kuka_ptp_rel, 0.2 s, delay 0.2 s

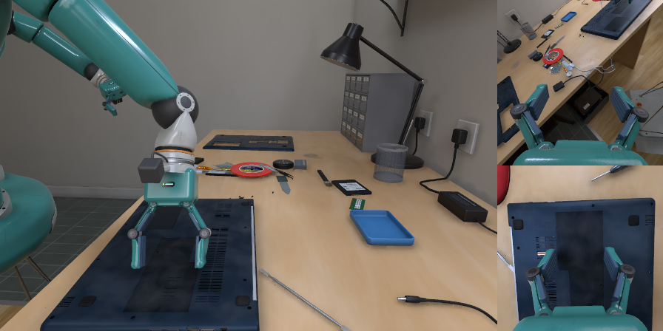R joints 39 20 108 124 -55 129, 296 -567 40, -30 -35 -89, -77 64 0, 76. L joints 7 22 108 54 58 38, 497 89 197, 18 -87 -46, -95 -2 -32, 96. Torso joints 416. Camera 140 -926 300, 62 73 -29, 76 -65 0

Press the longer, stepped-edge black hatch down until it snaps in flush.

R: PTP_REL {A1 0.07, A2 0.33, A3 -0.14, A4 -0.09, A5 0.11, A6 0.12}
R: GRIP(40.1)
L: PTP_REL {A1 -0.09, A2 0.09, A3 -0.10, A4 -0.03, A5 -0.06, A6 0.12}
